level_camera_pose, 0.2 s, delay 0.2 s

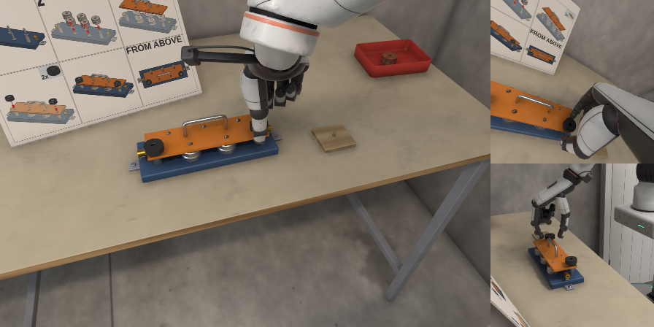R 25 433 527, 1 100 -1, 2 1 100, 26, tips 21 33 177, 21 100 178, 9 61 105, -14 57 94, -31 56 85. Camera 507, 0 72 70, 100 0 0
R506608382501600499502501600026t500500500i500500500m500500500r500500500l500500500

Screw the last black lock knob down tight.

R506608382500600500475500597026i500499500m500500501
